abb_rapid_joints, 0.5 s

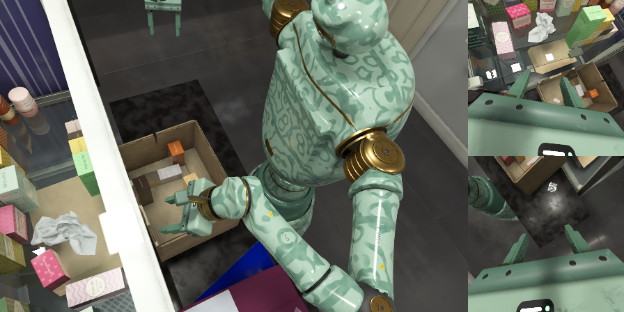R joints 92 93 -81 106 142 -104 152, 375 -450 389, 8 32 -94, 96 -27 -1, 72. L joints 101 61 -89 127 82 -72 70, 509 191 438, 64 -28 -71, -40 -91 -1, 60. Torso joints 364. Base. Camera 531 459 1171, -25 -44 -86, -94 32 11
T_ROB_R: MoveAbsJ [92.3,92.5,-80.7,105.8,141.7,-104.3,152.4], vmax, fine, tool0;
T_ROB_R: g_MoveTo 72.3;
T_ROB_L: MoveAbsJ [100.7,61.1,-88.8,127.1,82.5,-72.3,70.0], vmax, fine, tool0;
T_ROB_L: g_MoveTo 59.6;
Set_torso [363.5];
Set_base [0.0,0.0,0.0];

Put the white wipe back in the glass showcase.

Stop;
